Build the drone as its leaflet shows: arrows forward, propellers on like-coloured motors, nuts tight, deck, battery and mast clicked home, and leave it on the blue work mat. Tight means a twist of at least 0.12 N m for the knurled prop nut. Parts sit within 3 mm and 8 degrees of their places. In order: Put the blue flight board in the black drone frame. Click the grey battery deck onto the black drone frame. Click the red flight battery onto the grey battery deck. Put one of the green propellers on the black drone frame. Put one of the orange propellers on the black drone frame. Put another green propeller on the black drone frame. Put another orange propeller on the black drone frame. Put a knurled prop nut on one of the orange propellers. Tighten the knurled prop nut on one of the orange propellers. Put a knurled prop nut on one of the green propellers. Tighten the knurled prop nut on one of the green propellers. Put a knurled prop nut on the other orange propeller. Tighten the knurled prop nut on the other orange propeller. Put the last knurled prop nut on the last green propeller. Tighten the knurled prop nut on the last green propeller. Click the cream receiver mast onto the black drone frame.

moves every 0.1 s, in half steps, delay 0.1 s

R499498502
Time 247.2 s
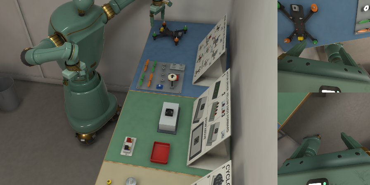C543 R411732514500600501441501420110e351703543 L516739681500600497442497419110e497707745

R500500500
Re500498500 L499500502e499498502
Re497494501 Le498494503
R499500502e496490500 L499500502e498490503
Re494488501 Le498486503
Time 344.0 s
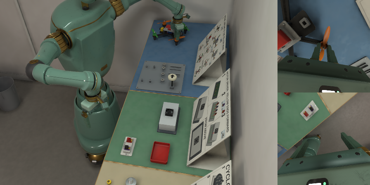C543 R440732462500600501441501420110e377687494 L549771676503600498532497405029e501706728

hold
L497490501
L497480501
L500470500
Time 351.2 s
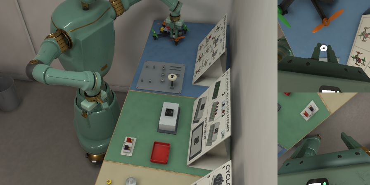C543 R441732462500600501441501420110e377687494 L545757663503600500591497459022e503703725

L527514565501476498500
L516526539503482499500
L506530513503486499500
L501520503
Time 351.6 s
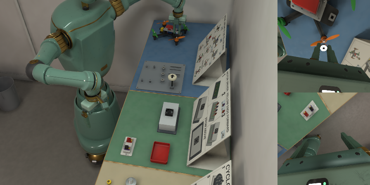C543 R441731462500600501441501420110e377687494 L551761675503600501597497474022e500705728

hold
hold
hold
L500502500
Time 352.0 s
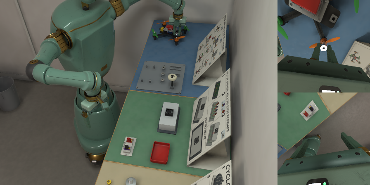C543 R441732462500600501441501420110e377687494 L551763675503600502597497476022e500705728

L500506500
L500508500
L499510502
L497510501
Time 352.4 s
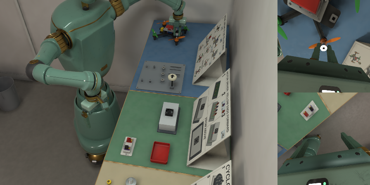C543 R441732462500600501441501420110e377687494 L551764675503600502597497476022e500705728

L497508501
hold
hold
hold
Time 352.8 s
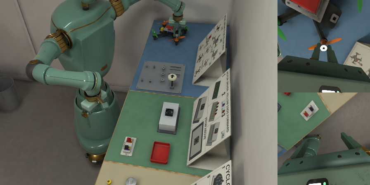C543 R441732462500600501441501420110e377687494 L551766675503600502597497476022e500706728

L500500500
hold
L500502500
L500504500
L500506500
L500506500
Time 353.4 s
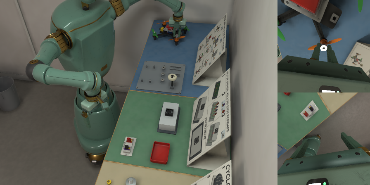C543 R440732462500600501441501419110e377687494 L551766675503600502597497476022e501705728

hold
L500502500
hold
hold
L500502500497514501507
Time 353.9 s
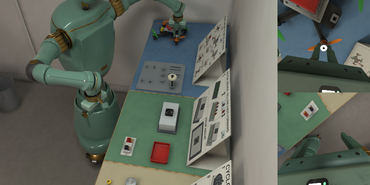C543 R440732462500600501441501420110e377687494 L551767675503600502597497476022e501705728

L500504500497534501500
L500504500500564500500
L500504500500588500500
L500502500500600500500
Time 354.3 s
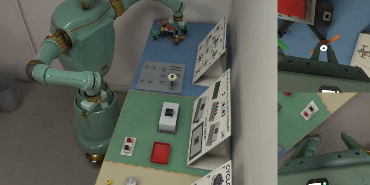C543 R440732462500600501441501420110e377687494 L550767675503600499577497437023e500705728

L500502500500596500500
L500502500500560500500
L500502500500522500500
hold
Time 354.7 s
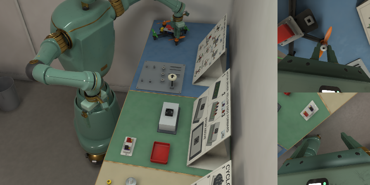C543 R440732462500600501441501420110e377687494 L549767676503600498541497409022e500705728

hold
L500502500500544500500
L500502500500588500500
L500502500500606500500
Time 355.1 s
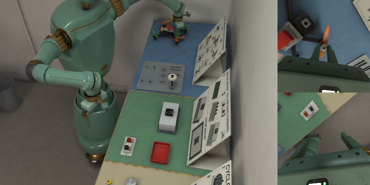C543 R440732462500600501441501420110e377687494 L549767677502600497510497401022e500705728

L500502500500606500500e498506499
L500502500500608500500
L500502500500606500500
L500502500500606500500
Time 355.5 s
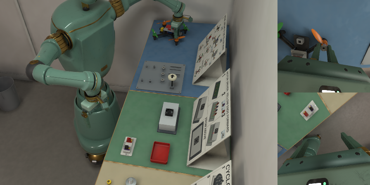C543 R440732462500600501441501419110e377687494 L550767678499600497436497423022e500706728

L500500500500600500500
L500500500500562500500
L500500500500522500500
hold
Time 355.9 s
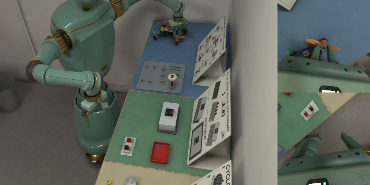C543 R440732462500600501441501420110e377687494 L551767679498600497408497461022e500706728

hold
L500502500500516500500
L500502500500536500500
L500502500500560500500
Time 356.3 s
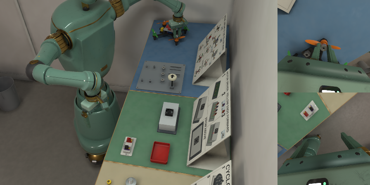C543 R440732462500600501441501420110e377687494 L551767679498600498404497473022e501706728

L500502500500582500500
L500502500500590500500
L500502500500594500500
L500502500500594500500
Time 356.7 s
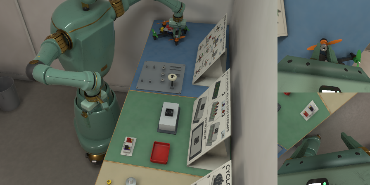C543 R440732462500600501441501420110e377687494 L552767679497600500407497536022e501705728

L500502500500596500500
L500502500500596500500
L500502500498588499500
L500502500498556499500
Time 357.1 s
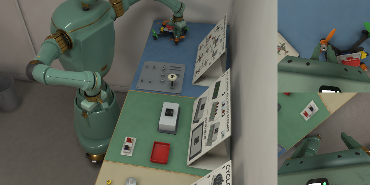C543 R440732462500600501441501419110e377687494 L554767678497600502451497587022e500705728

L500502500500520500500
hold
hold
L500502500500542500500
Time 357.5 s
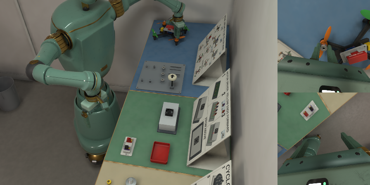C543 R440732462500600501441501420110e377687494 L554767678497600502459497591022e500705728

L500502500500586500500
L500502500500602500500
L500502500500604500500
L500500500500602500500
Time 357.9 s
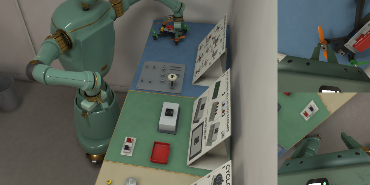C543 R440732462500600501441501420110e377687494 L554767676499600504527497596022e501705728

L500500500500604500500
L500500500499604502500
L500500500499598502500
L500500500500560500500
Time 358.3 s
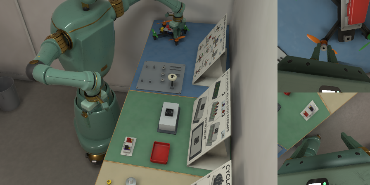C543 R440732462500600501441501420110e377687494 L552767675501600503586497551022e501705728

L500500500500522500500
hold
hold
L500498500498500499505
L500496500
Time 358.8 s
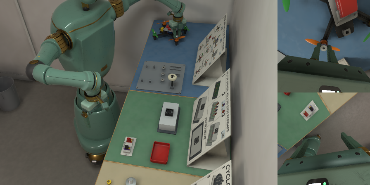C543 R440732462500600501441501420110e377687494 L552767675501600503590497543022e500705728

L500494500
hold
L500494500
hold
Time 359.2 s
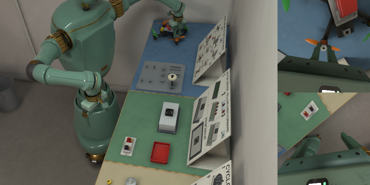C543 R441732462500600501441501420110e377687494 L552767675502600502590497543022e500705728

hold
hold
L498500499500500500507
L498502499500500500515
L498502499500500500508
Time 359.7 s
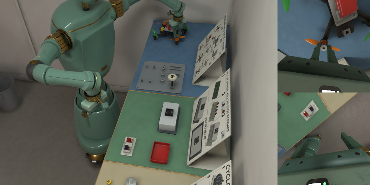C543 R441732462500600501441501420110e377687494 L552767675502600502590498543035e500705728

L499500502500500500497
L499500502
L500500500500492500500
L500500500502456501497
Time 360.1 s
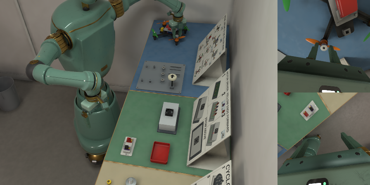C543 R441732462500600501441501420110e377687494 L552767675502600502590497543034e500705728

L499498502502418501500
L499498502500398500500
L499500502501396498500
L498500499501394498500
